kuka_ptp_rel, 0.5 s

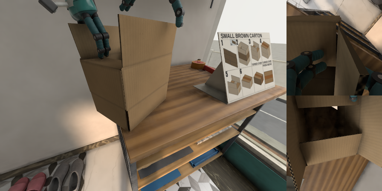R joints 101 38 -63 71 92 -89 6, 571 -37 295, 17 19 -97, 64 73 26, 126, tips 0 -101 126, 12 102 130, -12 104 128. L joints 125 44 -127 78 -38 56 80, 550 122 208, 4 -17 -98, 67 74 -10, 28, tips 0 22 145, 12 -25 147, -12 -21 147. Torso joints 481. Base. Head -3 32. Camera 197 -5 258, 85 -4 -53, -5 -100 0

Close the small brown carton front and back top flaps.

R: PTP_REL {A1 0.00, A2 0.03, A3 0.00, A4 0.06, A5 0.00, A6 0.00, A7 0.03}
L: PTP_REL {A1 0.03, A2 0.01, A3 -0.01, A4 0.05, A5 0.00, A6 -0.02, A7 0.02}
L: GRIP(9.2)
L: SET_thumb({thumb_x 0.0, thumb_y -7.6, thumb_z 0.0})
L: SET_index({index_x 0.0, index_y 6.7, index_z 0.1})
L: SET_middle({middle_x 0.0, middle_y 8.7, middle_z 0.1})
